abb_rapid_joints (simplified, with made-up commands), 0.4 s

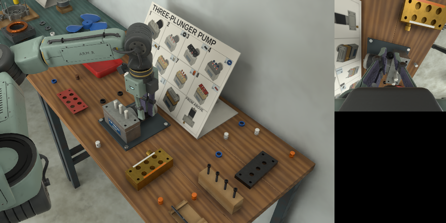R joints -82 99 76 115 -103 -98 37, 623 168 114, 1 0 -100, -95 -30 -1, 17. Torso joints 618. Base. Camera 258 -492 826, 41 60 -69, 82 -57 -1
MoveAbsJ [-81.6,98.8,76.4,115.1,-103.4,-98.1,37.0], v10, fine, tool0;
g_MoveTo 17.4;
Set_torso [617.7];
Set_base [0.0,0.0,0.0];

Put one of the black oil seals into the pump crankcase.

MoveAbsJ [-89.3,101.3,73.8,116.0,-107.4,-99.3,44.0], v150, fine, tool0;
g_MoveTo 8.0;
Set_base [-0.1,0.2,0.0];
